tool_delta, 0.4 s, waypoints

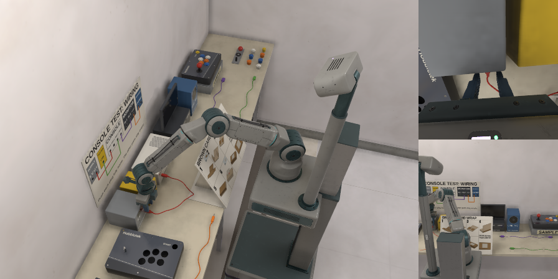R -249 1416 952, 0 100 0, 28 0 96, 32. Base. Camera 1505, 1 72 69, 100 -1 0

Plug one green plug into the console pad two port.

R481559446500500498500 B500500500
